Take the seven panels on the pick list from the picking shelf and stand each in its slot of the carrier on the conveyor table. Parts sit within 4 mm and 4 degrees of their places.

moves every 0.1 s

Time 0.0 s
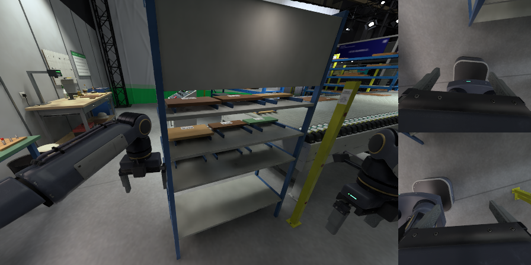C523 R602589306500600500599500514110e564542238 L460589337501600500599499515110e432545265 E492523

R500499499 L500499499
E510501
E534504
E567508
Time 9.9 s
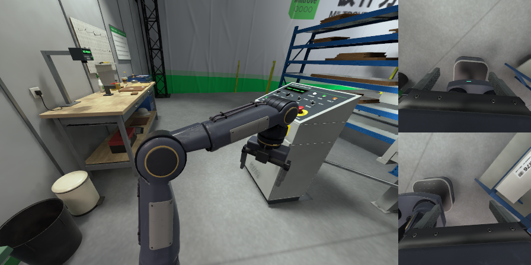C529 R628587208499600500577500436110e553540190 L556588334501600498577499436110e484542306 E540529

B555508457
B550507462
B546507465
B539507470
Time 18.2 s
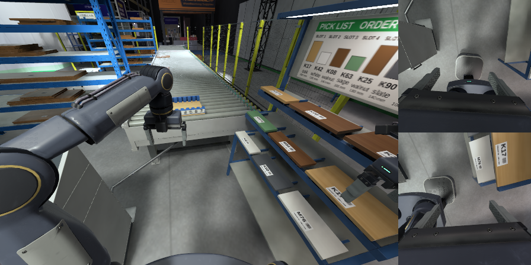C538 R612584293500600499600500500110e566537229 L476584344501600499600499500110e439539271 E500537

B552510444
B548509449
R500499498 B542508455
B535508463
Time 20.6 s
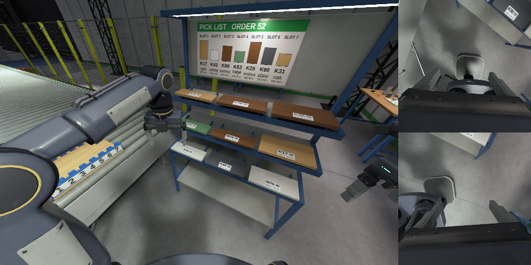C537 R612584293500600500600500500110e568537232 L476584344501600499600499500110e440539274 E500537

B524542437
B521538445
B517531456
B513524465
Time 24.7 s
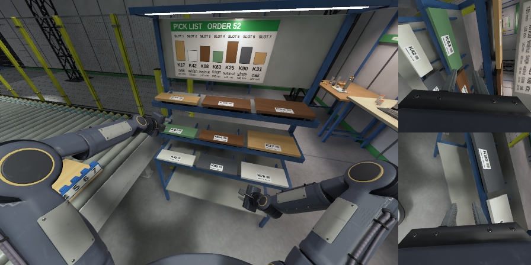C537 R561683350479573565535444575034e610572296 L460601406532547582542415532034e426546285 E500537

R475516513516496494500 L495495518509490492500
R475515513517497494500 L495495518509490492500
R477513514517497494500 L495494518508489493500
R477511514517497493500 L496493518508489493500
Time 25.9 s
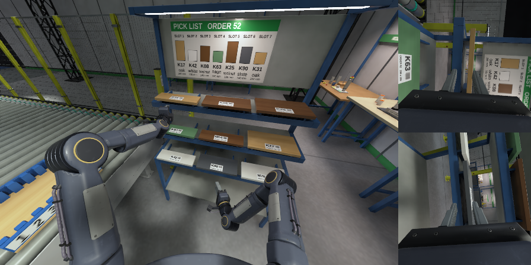C538 R531698373482514597505401515034e587627328 L457592433494506600504400507034e434558306 E500537

R487505535513499496500 L503492527507491497500
R493503535509499497500 L504494526505493498500
R499501528505500498500 L504495519503496499500
R503500517 L503498510
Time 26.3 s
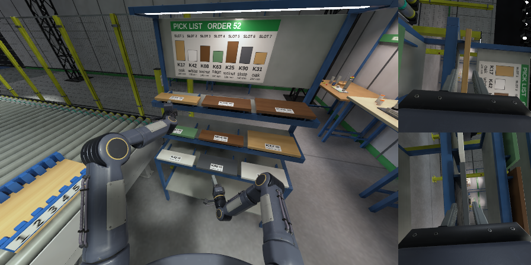C538 R527700387482501598500400501034e580633330 L458590444484499599500400499034e441566315 E500537

R502499507500500500500 L502498503501500500500
L501499500
hold
hold
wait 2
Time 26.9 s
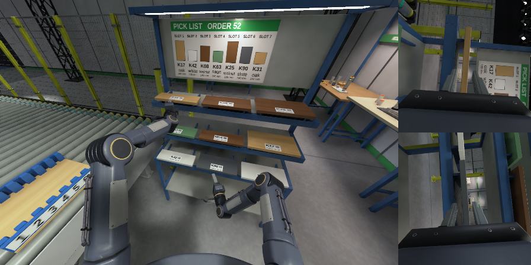C538 R528700389482501598500400501034e580633330 L458590445484499599500400499034e442567316 E500537

hold
L500498498
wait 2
R500499499
hold
R501498501 L500499501
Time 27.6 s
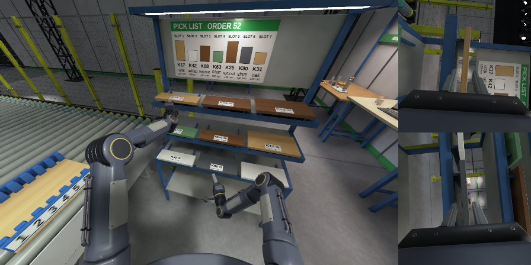C538 R528700389482501598500400501034e580633330 L458590445484499599500400499034e442567316 E500537

R503498506 L501498505
R505498514 L503497512
R508498523501500501500 L505496521
R509498526 L507497525
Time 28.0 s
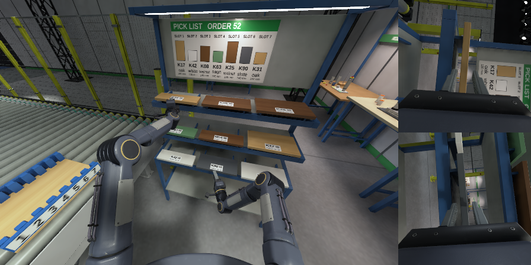C538 R531699397482500598501400500034e580632330 L460589453484499599500400499034e446571320 E500537

R508498525e500501500 L508498524
R506498523e500500500 L507498521
R506499521e499501500 L506499519
R504499517500500500466 L505499515500500500466
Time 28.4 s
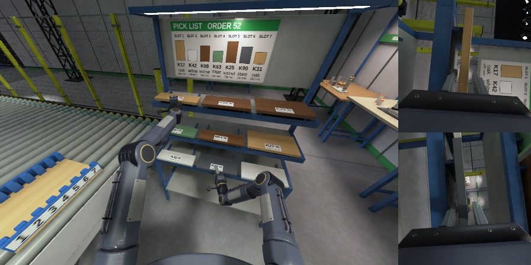C538 R533699407482500598501400500034e580632330 L463589462484499599500400499034e453582327 E500537

R503499512 L503499509
R501499506 L501499502
L500499499
hold
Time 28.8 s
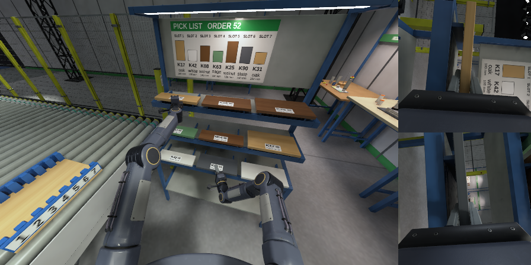C538 R534700409482500598500400501018e579632330 L464589464484499599500400499018e456588329 E500537

hold
hold
hold
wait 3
R500497499 L499497496
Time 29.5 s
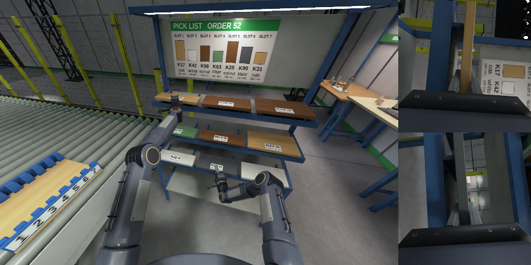C538 R534699409482501598501400501018e579632330 L463589464484499599500400499018e456587329 E500537

hold
R500497499 L499497497501500499500
hold
hold
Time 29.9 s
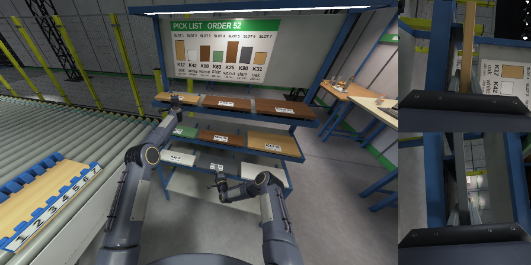C538 R534699409482501598501400501018e579631330 L463589464484499599500400499018e455587328 E500537

R500495499 L500497497
R500492497 L500493496
R498487492 L499488491
R497483486 L497484486
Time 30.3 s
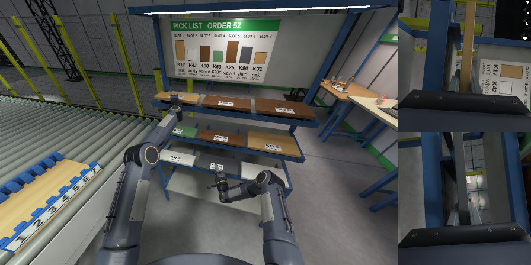C538 R533697408482501598501400501018e580629330 L463587463484499599500400499018e455584327 E500537

R498477478499500501500 L494481478501501500500
R503473473495499503500 L492484471500502501500
R512469475491499506500 L490491467499505503500
R520468481488499509500e532457484 L490498468498508504500
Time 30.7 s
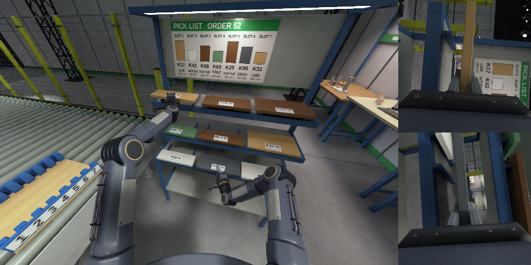C538 R535687398481508598505401510018e587615329 L461581452488499599502400499018e446569319 E500537

R523467485487499510500e532453479 L488504467497511506500
R523468486486499510500 L487506465496512507500
R522467487486499510500 L486507463495513508500
R524465488486500509500 L486507461495514509500
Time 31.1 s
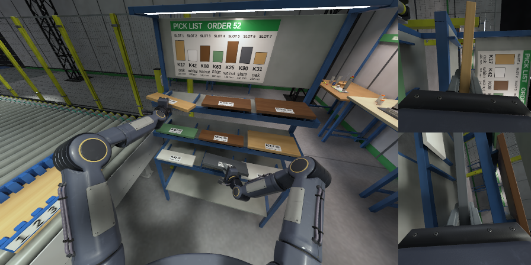C538 R545674392477527593520407532018e599593318 L456584438505505600513401504018e430560306 E500537

R523466488486500509500 L487506462495513509500
R522466487486500509500 L486507463493512509500
R521467486487500509500 L488506465492512510500
R520467486487501509500 L488506467492511511500
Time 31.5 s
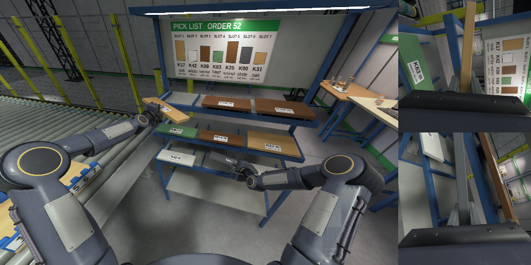C538 R554660387472544585532420551018e605573302 L451587423522517596528405510018e416556293 E500537

R520466487486502508500 L487508469491510512500
R518466487487502508500 L488508471491509511500
R517466488487504508500 L488508472491508512500
R515467488486506508500 L488508472491508512500
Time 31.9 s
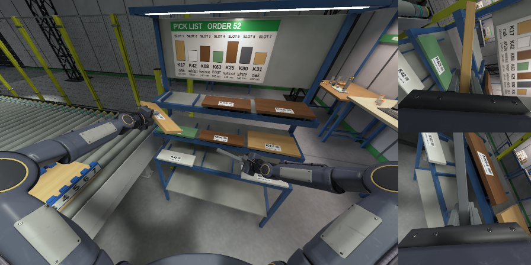C538 R562647382469558575543438566018e608561284 L446591410530534589547413518018e412552283 E500537

R512466488487507507500 L489508473490507512500
R509467487488509507500 L489507474491506513500
R507467488488511506500 L490506472491506514500
R505470489488511506500 L488506471491506513500
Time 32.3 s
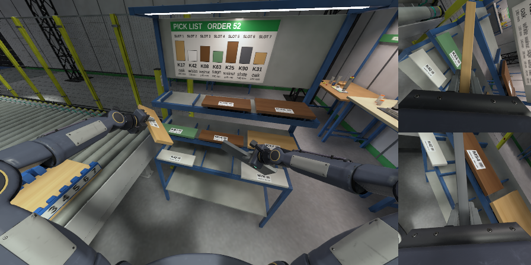C538 R567633376472570566557458570018e601551273 L441595399530553579564427524018e414548275 E500537

R503473490489512506500 L488505472490506513500
R501475490490513505500 L488505472490506513500
R499474491491514505500 L488504472491506513500
R499473490491514505500 L488505470491506514500
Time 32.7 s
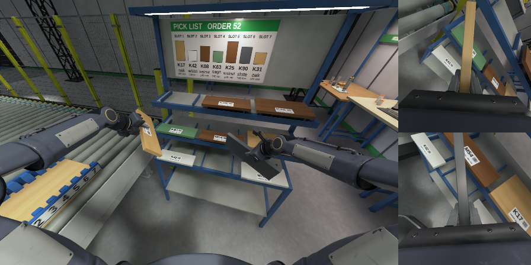C538 R567623372478579558573474563018e593545267 L436598387525569568579445526018e417545269 E500537

R498473488491514505500 L489504471491505514500
R497472487491515505500 L489504471491505514500
R495473487492515504500 L489503472492505514500
R493473488493515504500 L489504473492506514500
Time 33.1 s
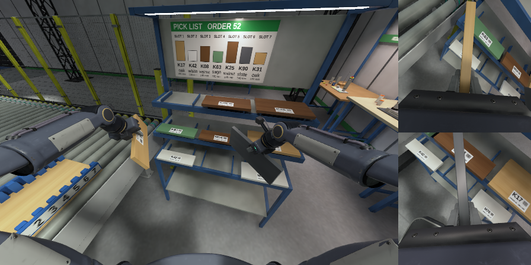C537 R566612367484585550587488548018e588542263 L431600375514581557591467525018e420542264 E500537

R493472488493516504500 L488504472491506514500
R492473487493516504500 L487502472491506514500
R493475488494514503500 L489501475493505513500
R494479490496512503500 L492501479494504511500
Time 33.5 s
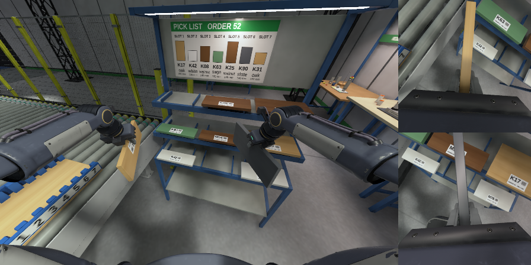C537 R563601362491590543596496527018e586540260 L426602364501589545597489520018e422541259 E500537

R495485493497508502500 L495501485496503508500
R497490494498505501500 L496500489497502505500
R499495497499502501500 L498499494
hold
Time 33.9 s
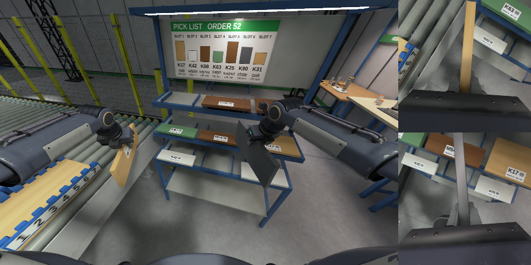C537 R562597360493591541598499518018e586540260 L424603360494591541598498517018e423540257 E500537

hold
R500498498
hold
hold
L501499499
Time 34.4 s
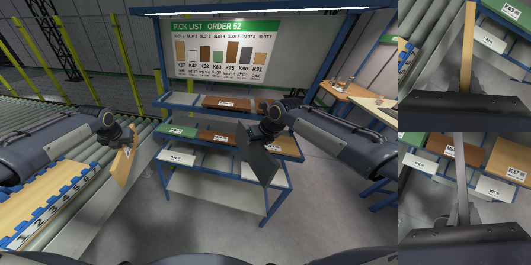C537 R562597360493591541598500519018e586540260 L424603360495591541598498517018e423540257 E500537

R500499498 L501500500
L501499500
hold
hold
hold
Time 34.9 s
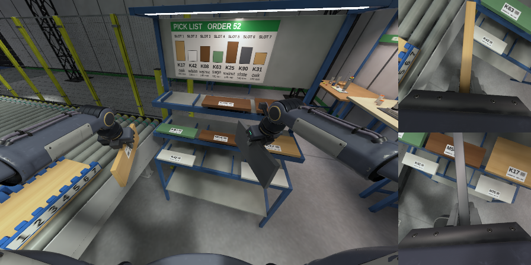C537 R562598360493591541598500519018e586540260 L425603360495591541598498517018e423540258 E500537

B501501502
B504502508
B509503516
B513505525
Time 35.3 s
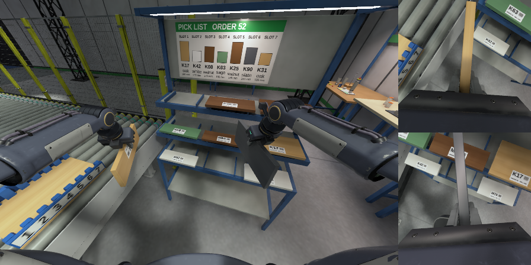C537 R562598361493591541598500519018e586540259 L425603360495591541598498517018e423540258 E500537

B517508534
B521510542
B526512550
B530514558
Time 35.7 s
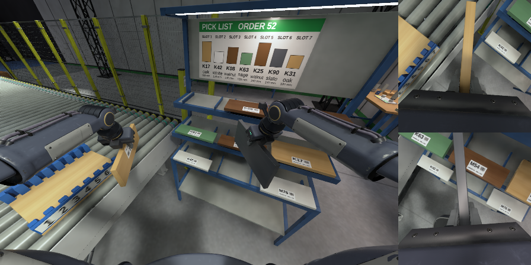C537 R562598361493591541598500519018e587540257 L425603360495591541598498517018e424540258 E500537

B532516563
B535517569
B537518574
B538519578
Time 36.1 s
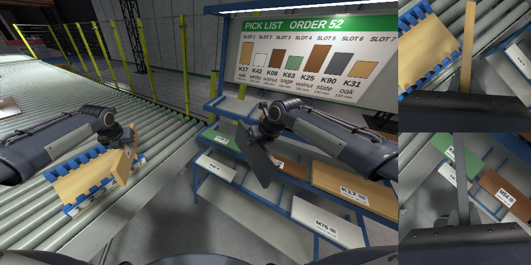C538 R562598360493591541598500519018e587540255 L425603360495591541598498517018e424540258 E500537

B540520580
B542521582
B542522584
B541521582
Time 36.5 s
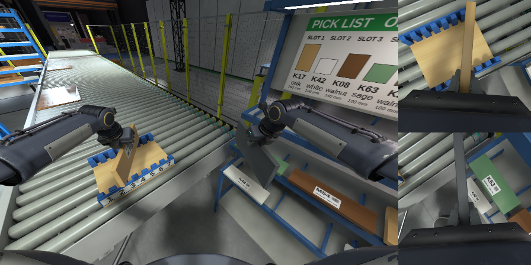C538 R562598360493591541598500519018e587540255 L425604360495591541598498517018e424540258 E500537

B541521582
B540520580
B538519577
B537518575
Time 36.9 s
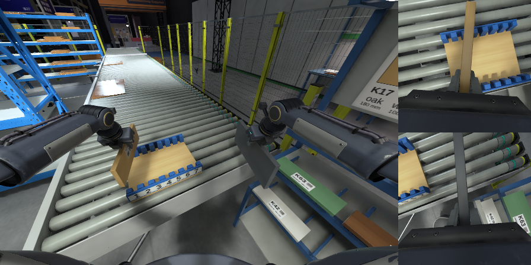C538 R562598360493591541598500519018e587540255 L425603360495591541598498517018e424540257 E500537

B535517569
B532516564
B528514556
B525512550
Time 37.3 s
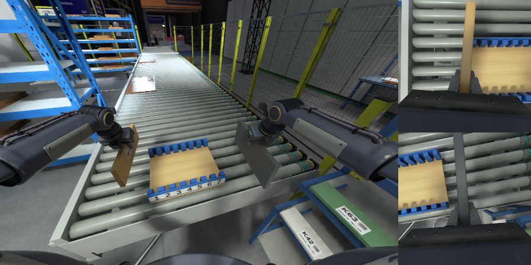C538 R562598360493591541598499519018e587540256 L425603360495591541598498517018e424540257 E500537

B522510542
B517508534
B513506526
B509503517
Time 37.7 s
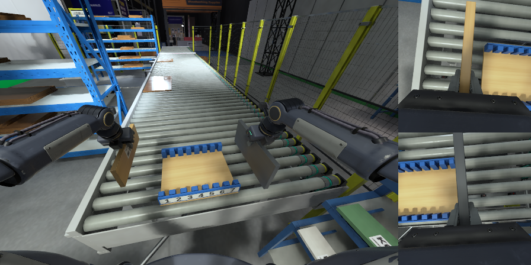C538 R562598360493591541598499519018e587540258 L425603360495591541598498517018e423540257 E500537

L501498498 B504501507
hold
hold
hold
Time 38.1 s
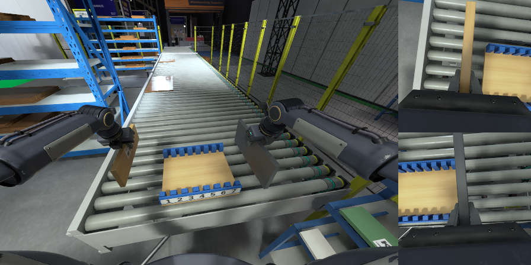C537 R562598360493591541598500519018e586540260 L425603360495591541598498517018e423540258 E500537

hold
hold
hold
R502498498 L506497499
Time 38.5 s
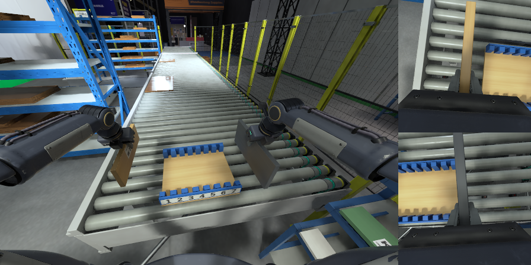C537 R562598360493591541598500519018e586540260 L425603360495591541598498517018e423540258 E500537

R504498498 L514496501
R506498499 L525494504
R509498499 L536492506
R511498499 L545491508501501500500
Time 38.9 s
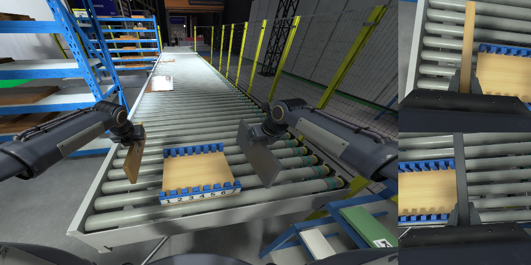C537 R565598360493591541598500519018e586540259 L437601362494591541598498517018e423541261 E500537

R512498498 L551490509
R512498498 L554490509502501500500
R513498498 L555489509
R513498499 L553490507
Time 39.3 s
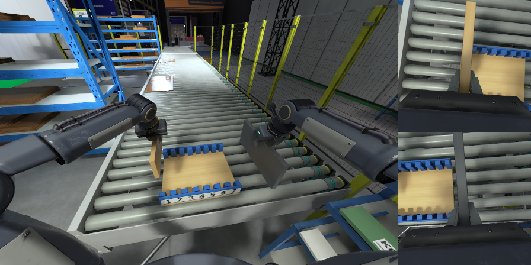C537 R570598360493591541598500519018e586540258 L460598367495590543599498517018e424542271 E500537

R512497499 L552490506501501500500
R512497498 L553492507502501500500
R513498498 L554493508
R513498498 L555497508502500500500
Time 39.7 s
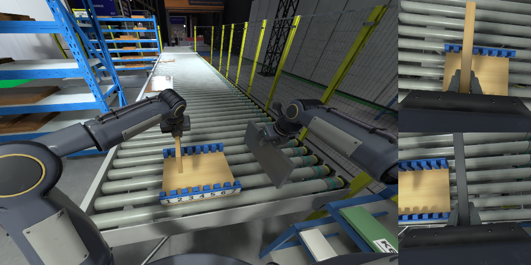C537 R575598360493591541598500519018e586540257 L482595371494589544599498516018e432544284 E500537

R512497498 L554500507e529509532
R512497498 L552504507502501500500e530511530
R512497498 L551508507502501500500
R512498498 L550513507
